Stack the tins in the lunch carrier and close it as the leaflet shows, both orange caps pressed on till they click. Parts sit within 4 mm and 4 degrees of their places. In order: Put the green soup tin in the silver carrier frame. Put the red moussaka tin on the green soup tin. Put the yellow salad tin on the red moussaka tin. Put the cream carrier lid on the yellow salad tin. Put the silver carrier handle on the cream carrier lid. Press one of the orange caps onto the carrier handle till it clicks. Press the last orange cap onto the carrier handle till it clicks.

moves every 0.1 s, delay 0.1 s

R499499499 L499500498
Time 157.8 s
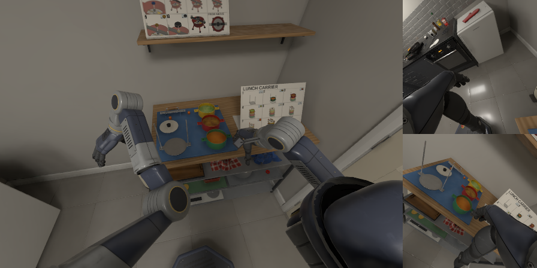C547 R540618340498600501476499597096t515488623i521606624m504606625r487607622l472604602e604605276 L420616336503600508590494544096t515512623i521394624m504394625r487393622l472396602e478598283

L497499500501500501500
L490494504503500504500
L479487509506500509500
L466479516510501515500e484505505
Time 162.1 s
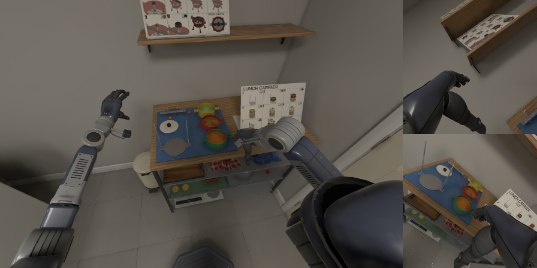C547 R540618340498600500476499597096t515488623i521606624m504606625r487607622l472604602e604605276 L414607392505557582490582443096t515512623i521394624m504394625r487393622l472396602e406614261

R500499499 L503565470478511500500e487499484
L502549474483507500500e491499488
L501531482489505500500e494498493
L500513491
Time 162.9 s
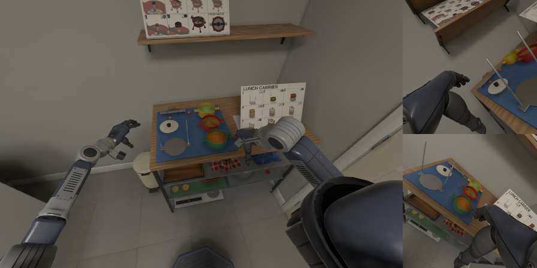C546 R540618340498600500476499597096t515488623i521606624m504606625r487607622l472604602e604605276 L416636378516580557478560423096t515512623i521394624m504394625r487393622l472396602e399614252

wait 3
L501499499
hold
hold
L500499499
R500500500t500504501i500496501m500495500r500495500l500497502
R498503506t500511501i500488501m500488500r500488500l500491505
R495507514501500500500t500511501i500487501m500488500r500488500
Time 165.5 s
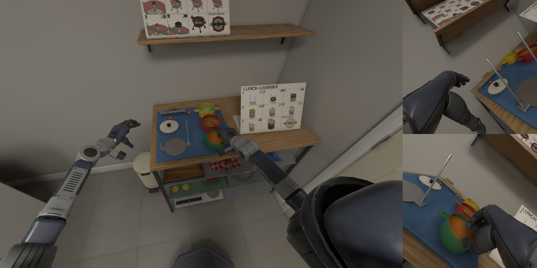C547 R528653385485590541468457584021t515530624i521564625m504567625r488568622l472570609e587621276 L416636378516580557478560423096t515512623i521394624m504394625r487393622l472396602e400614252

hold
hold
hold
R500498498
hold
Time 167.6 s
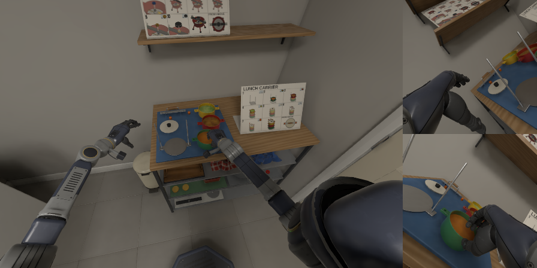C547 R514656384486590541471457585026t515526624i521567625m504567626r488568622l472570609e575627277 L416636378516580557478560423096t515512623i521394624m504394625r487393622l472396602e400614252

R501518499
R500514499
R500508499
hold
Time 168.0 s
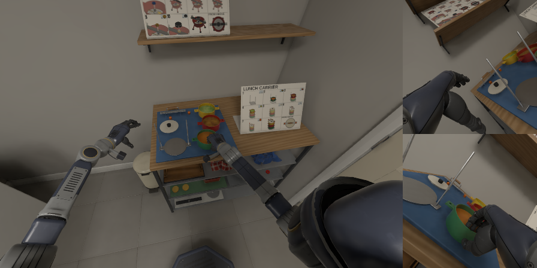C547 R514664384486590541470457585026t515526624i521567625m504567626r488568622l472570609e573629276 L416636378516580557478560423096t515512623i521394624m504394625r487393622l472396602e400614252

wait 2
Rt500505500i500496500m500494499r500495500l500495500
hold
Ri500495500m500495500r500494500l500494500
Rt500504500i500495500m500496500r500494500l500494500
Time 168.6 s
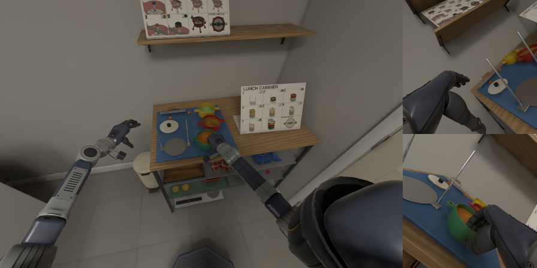C547 R514664384486590541471457585021t515528624i521565625m504564625r488566622l472567609e573629276 L416636378516580557478560423096t515512623i521394624m504394625r487393622l472396602e400614252

Ri500495500m500496500r500500499l500494500
Rt500504500i500495500m500495500r500501499l500494500
Rt500504500i500495500m500496500l501494500
Rt500504500i500495500m500495500l501494500
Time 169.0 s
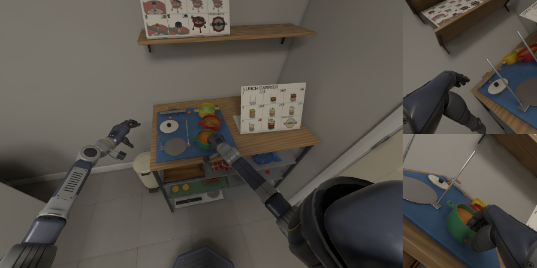C547 R514664384486590541470457585010t515534624i521558625m504558625r487564622l472559610e573629276 L416637378516580557478560423096t515512623i521394624m504394625r487393622l472396602e400614252

Rt500504500i500495500m500495500
Rt500504500i500498500m500500499
Rt500504500i500500499m500501499
Rt500504498i500495498m500497498l500496500
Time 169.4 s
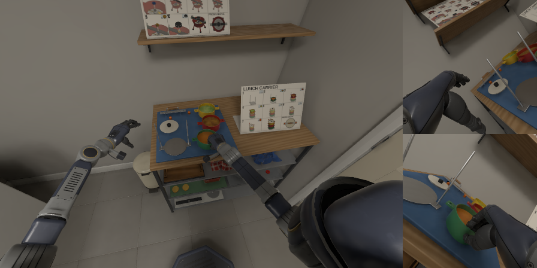C547 R514664384486590541470456585002t515538624i521555626m504555626r487564621l473553610e573629276 L416636378516580557478560423096t515512623i521394624m504394625r487393622l472396602e400614252

Rt501515494i499488496m500492498r500498499
Rt503525488i498482493m501489496r500496499
Rt504527487i498481492
Rm501490495
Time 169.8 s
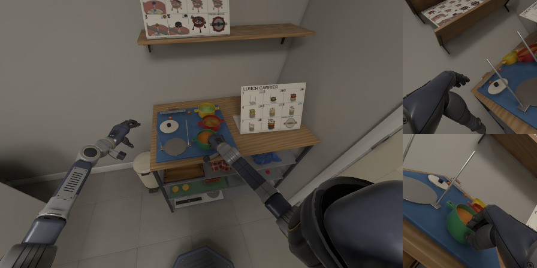C547 R514664384486590541470456585000t515540624i521554626m504555625r487564621l473550610e573629276 L416637378516580557478560423096t515512623i521394624m504394625r487393622l472396602e400614252

R501498499t504526487r501497499
R501494498t503526487r501496499
R500486498
R500476499
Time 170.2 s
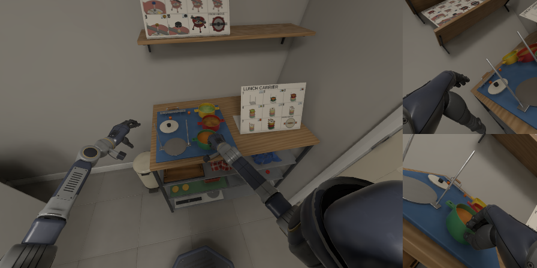C547 R514664384486590541470457585000t516541623i523553626m505554625r488562621l473549610e573629276 L416637378516580557478560423096t515512623i521394624m504394625r487393622l472396602e400614252

R500471499
R500470499501500501500
R500474498
R500482498
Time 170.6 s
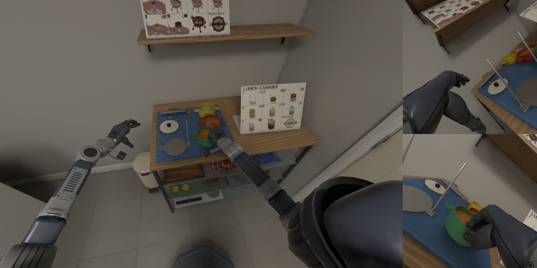C547 R514654384486591540471457586000t516540623i523553626m505553625r488562621l473549610e576627278 L416636378516580557478560423096t515512623i521394624m504394625r487393622l472396602e400614252

R500490499
hold
hold
R501498498
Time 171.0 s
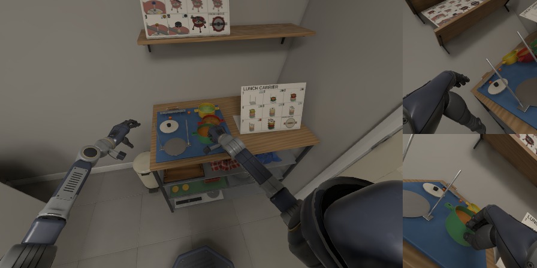C547 R514649384486591540471457586000t516540623i523553626m505553625r488562621l473549610e577626279 L416636378516580557478560423096t515512623i521394624m504394625r487393622l472396602e400614252

R501498498502500500500
Re502499502
hold
hold
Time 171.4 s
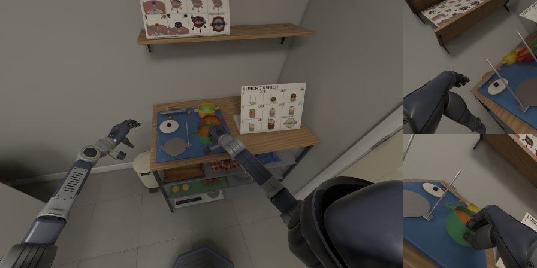C547 R514649384486590541471457585000t516540623i523553626m505553625r488562621l473549610e577626279 L416636378516580557478560423096t515512623i521394624m504394625r487393622l472396602e400614252

Rm500492496
R500494500
R500487503
R499477508
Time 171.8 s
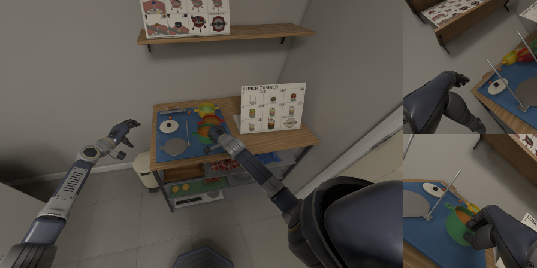C547 R514649384486590541471457585000t516540623i523553626m504553625r488562621l473549610e578625280 L416636378516580557478560423096t515512623i521394624m504394625r487393622l472396602e399614252

R497466513
R492459516502500501500
R486456517
R481455515502500501500e496475539
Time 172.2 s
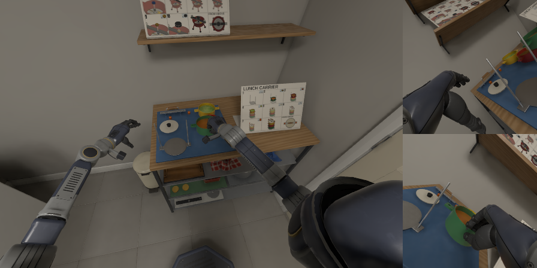C547 R512636390486590541471456585000t516540623i523553626m504553625r488562621l473549610e579620290 L416636378516580557478560423096t515512623i521394624m504394625r487393622l472396602e399614252

R477456513
R473458509503500501500
R468461504503499501500
R465465497503499501500
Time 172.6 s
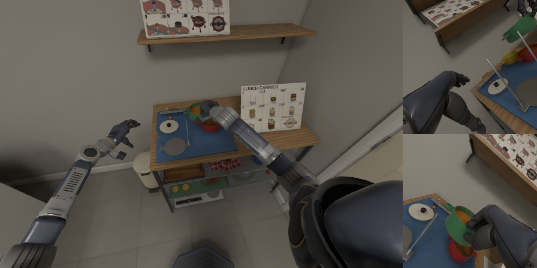C547 R502618396485589542471455585000t516540623i523553626m504553625r488562621l473549610e576610305 L416636378516580557478560423096t515512623i521394624m504394625r487393622l472396602e400614251

R462471489503499501500e478486521
R461478480503500501500e478492515
R461486471504499502500i497481491r500496498e477499508
R463495466504499502500
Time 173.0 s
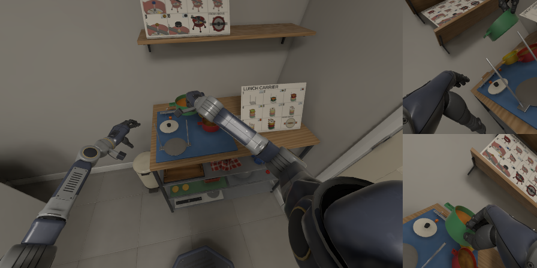C547 R485606393484588544471453583000t516540623i523553626m504553625r488562621l473549610e567604315 L416636378516580557478560423096t515512623i521394624m504394625r487393622l472396602e400614251

R466503464
R471513468503499501500
R478524475r500499500e489514490
R487527483
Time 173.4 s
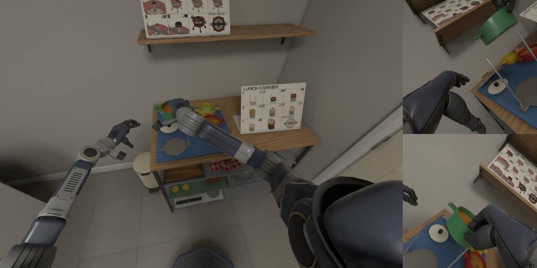C547 R470608379482586547470449581000t515541623i518554626m504553625r488560620l473549610e558608314 L416636378516580557478560423096t515512623i521394624m504394625r487393622l472396602e400614252

R496522492
R500512497
R502504499501500501500
hold
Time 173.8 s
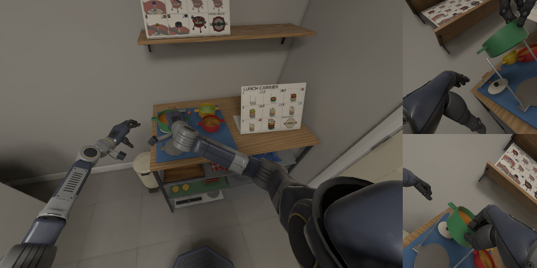C547 R466618375481586547470449581000t515541623i518554626m504553625r488560621l473549610e557613310 L416637378516580557478560423096t515512623i521394624m504394625r487393622l472396602e400614252

hold
hold
hold
hold
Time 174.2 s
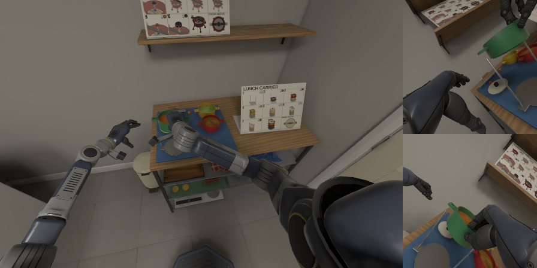C547 R466618375481586547470449581000t515541623i518554626m504553625r488560621l473549610e557613309 L416637378516580557478560423096t515512623i521394624m504394625r487393622l472396602e400614252

hold
R502497498
hold
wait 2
R500500499502499499500
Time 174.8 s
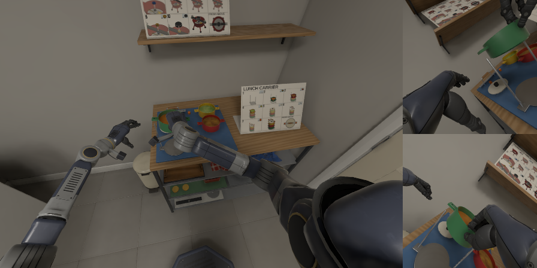C547 R467618375481586547470449581000t515541623i518554626m504553625r488560621l473549610e557614309 L416637378516580557478560423096t515512623i521394624m504394625r487393622l472396602e400614252

R500502499504497497500
R501504498505495496500t503525488i502479490
R501506498505495495500
R500508498504496497500
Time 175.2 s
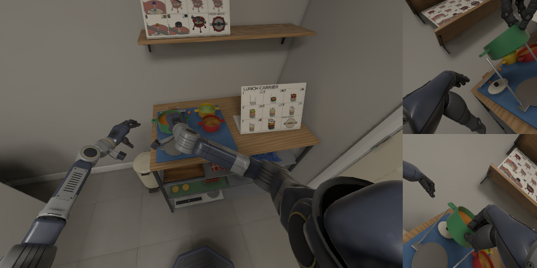C547 R467620375483585550464447577000t515541623i518554626m504553625r488560621l473549610e558614309 L416637378516580557478560423096t515512623i521394624m504394625r487393622l472396602e400614252

R501510499i501480491r499498499
R501511498
R501510498
R500504499501500500500
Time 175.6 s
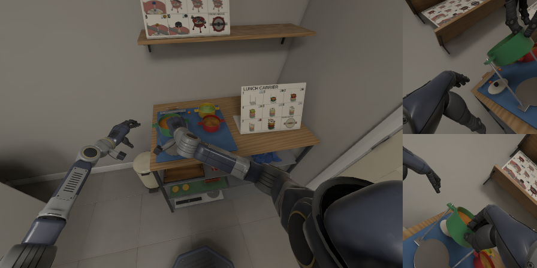C547 R466626375483584551461447575000t515540623i519554626m504553625r487561621l473549610e559616307 L416637378516580557478560423096t515512623i521394624m504394625r487393622l472396602e400614252

Re500497504
R501498498
hold
R501499498
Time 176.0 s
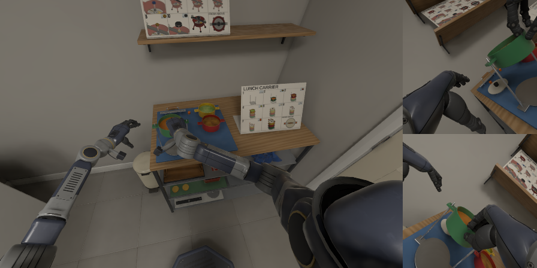C547 R466627375484584551461447575000t515540623i519554626m504553625r487561621l473549610e560615307 L416636378516580557478560423096t515512623i521394624m504394625r487393622l472396602e400614252

R501506499501501502500
R501516499501502503500
R501528499
R501537499
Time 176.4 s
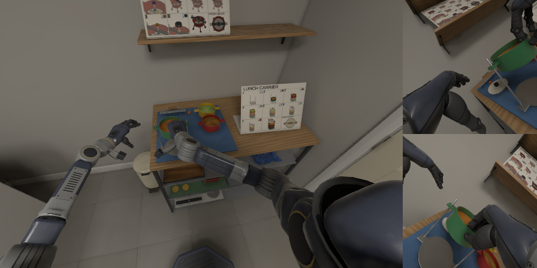C547 R466632375482584551463446576000t515541623i519554626m504553625r487561621l473549610e559618304 L416636378516580557478560423096t515512623i521394624m504394625r487393622l472396602e400614252

R501541498e498510486
R501541498t501525488r500499500
R501539498
R501536498
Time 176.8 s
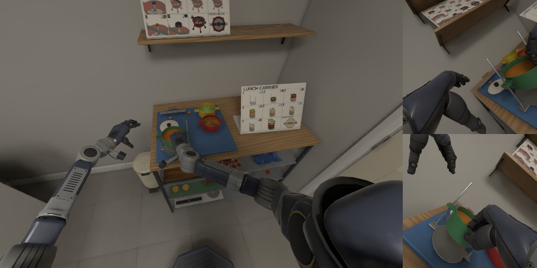C547 R466652375483584551463446576000t515540623i519554626m504553625r487561621l473549610e558623298 L416637378516580557478560423096t515512623i521394624m504394625r487393622l472396602e400614252

R501526498
R501515498m500493497r500497499
R501505499
hold
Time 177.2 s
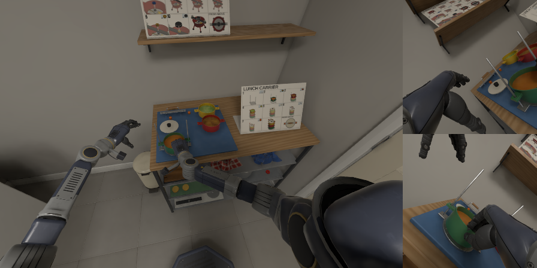C547 R466662375482584551463446576000t515541623i519554626m503553626r487561621l473549610e556626294 L416637378516580557478560423096t515512623i521394624m504394625r487393622l472396602e400614252

hold
hold
R501500499500500500500t501519492i501484493m501495497r501498499
R501499499t500507498i501495498m500498499r500499500
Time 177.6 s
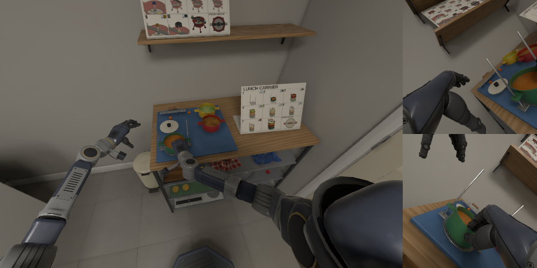C547 R466662375482584551463446576000t515541623i519554626m503553626r487561621l473549610e556626294 L416637378516580557478560423096t515512623i521394624m504394625r487393622l472396602e400614252

Rt500499500i499501500m500501500r500501500l500501500
R500498499t498498500i497502500m500502500r499502500l500503500
R500492499t499497500i499502500m500503500r500504500l500504500
R502485499t499497500i499503500m500504500r500505500l500505500e504496506
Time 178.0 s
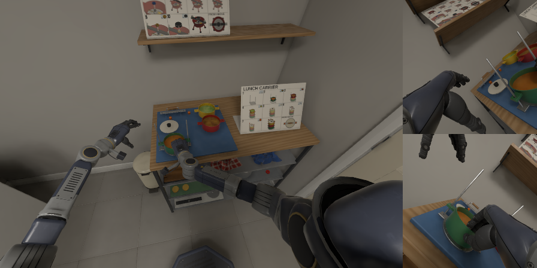C547 R466662376482584551463446576003t515537624i520556626m503555626r487563621l473551609e556626294 L416637378516580557478560423096t515512623i521394624m504394625r487393622l472396602e400614252

R506475500t500488500i500512499m500511499r500510500l500515500
R512469501i501510499m501511499r500508500
R524470502499500500500t500493501r501503500l500509500
R537473505498501500500t500498500i501502500r501498500l500506500e527495497
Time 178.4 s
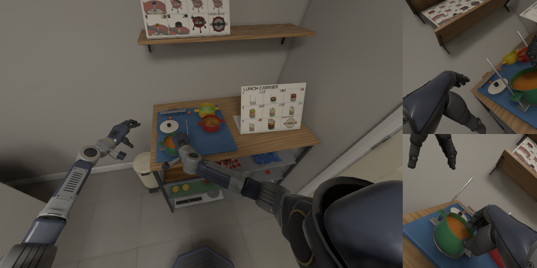C547 R469652376482584551463446576022t515528624i520565625m503564625r487572621l473564610e559624295 L416637378516580557478560423096t515512623i521394624m504394625r487393622l472396602e400614252

R545479509r501495500e531493497
R547484513498501500500e532491498
R545487518497501500500e529486503
R541489524497502500500e526480510
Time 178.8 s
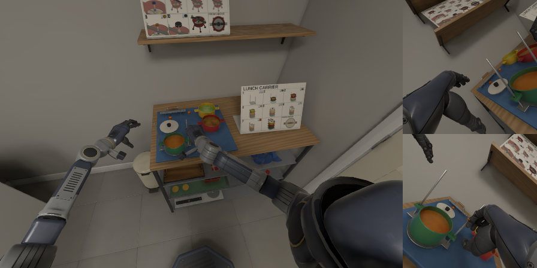C546 R486643380483585549464448577026t515526624i521567625m504568625r488568621l473569610e572621293 L416636378516580557478560423096t515512623i521394624m504394625r487393622l472396602e400614252

R535492532497502500500
R530496539496502500500
R527499542496502500500
R526502541497502500500
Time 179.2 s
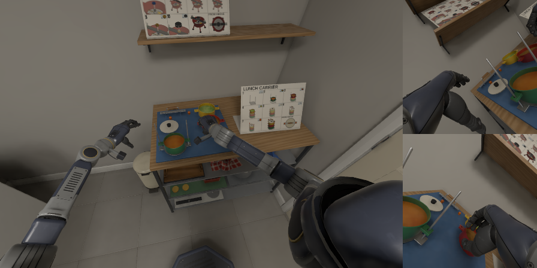C547 R504640396484588545467453582026t515526624i521567625m504568625r488567621l473569610e581612300 L416636378516580557478560423096t515512623i521394624m504394625r487393622l472396602e400614252

R528506539498502500500e502474523
R529510537498502500500
R528516533
R523521526499501501500
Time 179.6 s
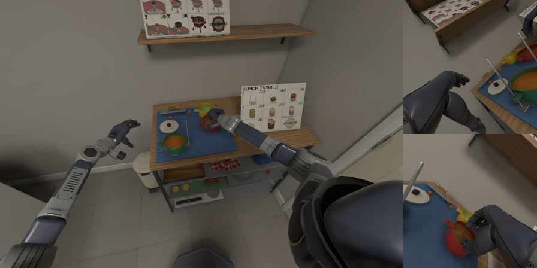C547 R515643412486590542469456584026t515526624i521567625m504568625r488567621l473569610e583600309 L416636378516580557478560423096t515512623i521394624m504394625r487393622l472396602e400614252

R515520516
R507516506
R502509500
hold
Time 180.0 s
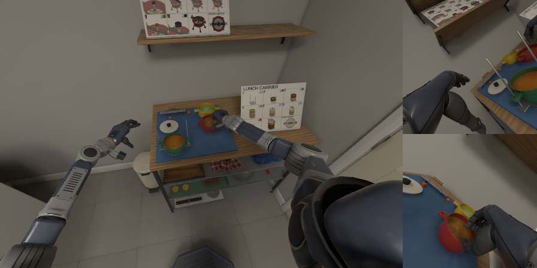C547 R522652420485590541470457585026t515526624i521567625m504568625r488567621l473569610e580597313 L416636378516580557478560423096t515512623i521394624m504394625r487393622l472396602e400614252

hold
hold
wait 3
R499500498
hold
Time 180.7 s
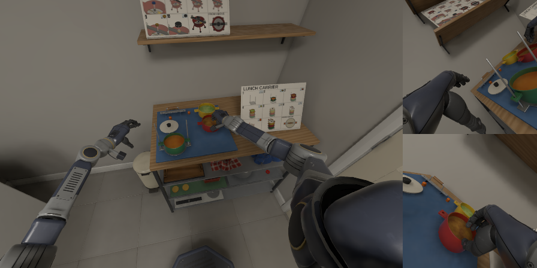C547 R522652420485590541470456585026t515526624i521567625m504568625r488567621l473569610e580597313 L416636378516580557478560423096t515512623i521394624m504394625r487393622l472396602e400614252

hold
hold
R500505499
R500512500
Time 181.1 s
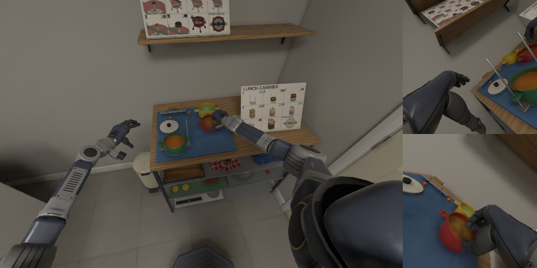C547 R522653420485590541470456585026t515526624i521567625m504568625r488567621l473569610e580598313 L416636378516580557478560423096t515512623i521394624m504394625r487393622l472396602e400614252

R500518500
R500520499
R501518499
R500513499
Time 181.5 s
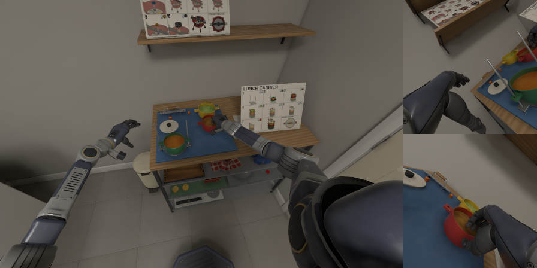C547 R522660420485590541470457585026t515526624i521567625m504568625r488567621l473569610e576601313 L416636378516580557478560423096t515512623i521394624m504394625r487393622l472396602e400614252

R500507498
hold
hold
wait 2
Rt500504500i500496500m500496500r500496500l500495500
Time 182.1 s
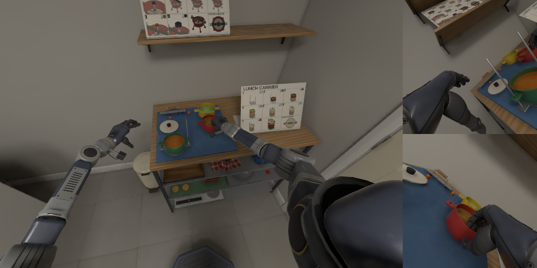C547 R522664420485590541470456585026t515526624i521567625m504568625r488567621l473569610e574603313 L416636378516580557478560423096t515512623i521394624m504394625r487393622l472396602e400614252

hold
Ri500496500m500495500r500496500l500494500
Rt500503500i500496500m500495500r500496500l500494500
Ri500496500m500495500r500496500l500494500
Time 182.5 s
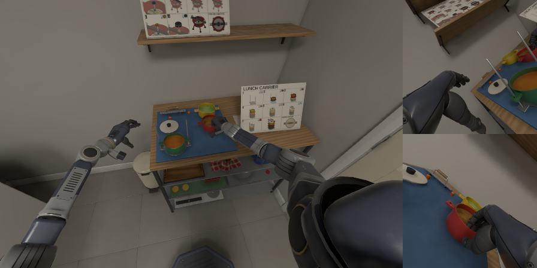C547 R522664420485590541470456585018t515530624i521563625m504563625r488564621l472563610e574603313 L416636378516580557478560423096t515512623i521394624m504394625r487393622l472396602e400614252

Rt500503500i500496500m500495500r500501500l500494500
Rt500503500i500496500m500495500l500493499
Rt500503500i500495500m500495500l500494499
Rt500503500i500495500m500495500
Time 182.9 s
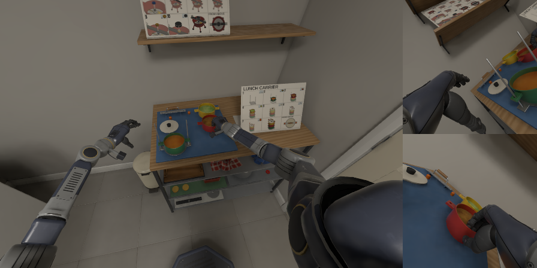C547 R522664420485590541470456585009t515534624i521558625m504556625r488564622l472555609e574603313 L416636378516580557478560423096t515512623i521394624m504394625r487393622l472396602e400614252

Rt500503500i500495500m500495500
Rt500503501i500495500m500500499
Rt500504500i500500499
Rt500504500i500500499m500501499
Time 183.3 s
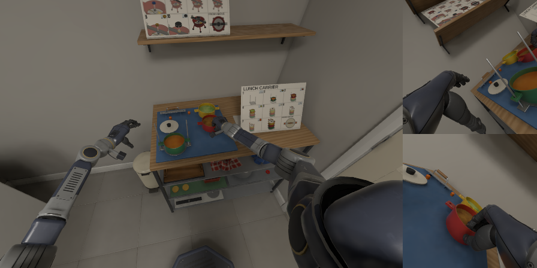C547 R522664420485590541470456585003t515537625i521554626m504555626r488564622l472553609e574603313 L416636378516580557478560423096t515512623i521394624m504394625r487393622l472396602e400614252

Rt500505498i500495498m500498499l500497501
R500497498t501515494i499488496m500494498r500498499
R500493499t503525488i499482493m501491496r500497499
R500486499t503528487i499480492m501490496r500497499
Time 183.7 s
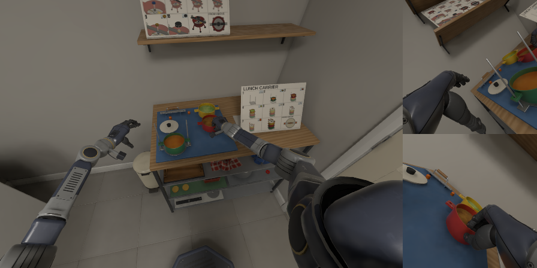C547 R522664420485590541470457585000t515540624i521554626m504555625r488564621l472550610e574603313 L416636378516580557478560423096t515512623i521394624m504394625r487393622l472396602e400614252

R500476499
R500470498r500497499
R499469497t504528486i500480491
R500475497t505528486
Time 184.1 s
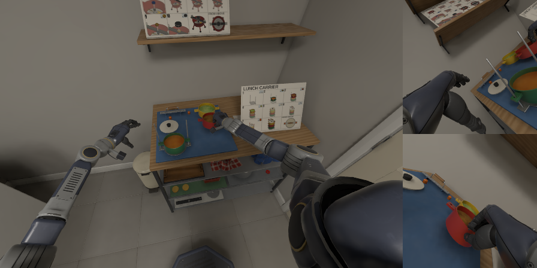C547 R522654420485590540470457585000t514540624i518553626m504553625r488562621l472550610e578599313 L416636378516580557478560423096t515512623i521394624m504394625r487393622l472396602e399614251

R500483499e504489505
R500490499e501492505
Ri497483492
hold
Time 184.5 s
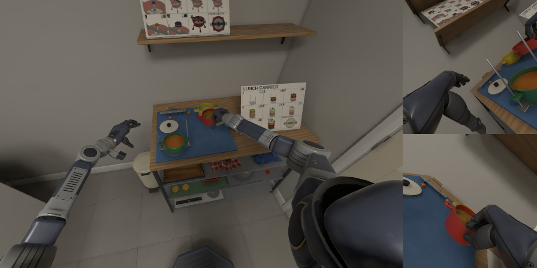C547 R522649420486590540470457585000t516540624i523552626m505553625r488563621l472550610e581594314 L416636378516580557478560423096t515512623i521394624m504394625r487393622l472396602e400614251

hold
R500497498502500500500i499480491
hold
hold
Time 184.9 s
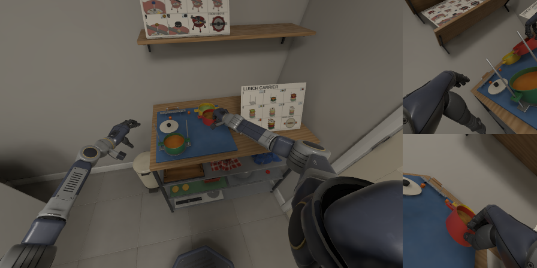C547 R522649420486590541470457585000t516540624i521553626m504553625r488562621l472550610e581595314 L416636378516580557478560423096t515512623i521394624m504394625r487393622l472396602e399614251

hold
R495491496
R489484493
R481474488
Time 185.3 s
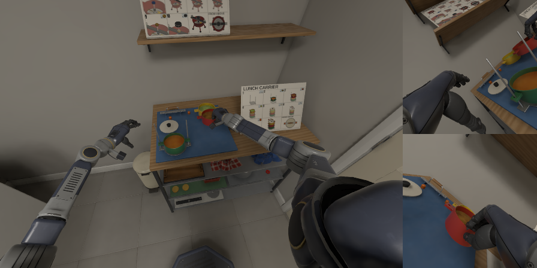C547 R520647419486590541470457585000t516540624i522553626m504553625r488562621l472550610e581595314 L416636378516580557478560423096t515512623i521394624m504394625r487393622l472396602e399614251

R476467483
R472462480502500501500
R472460479e498494505
R471459479502499500500
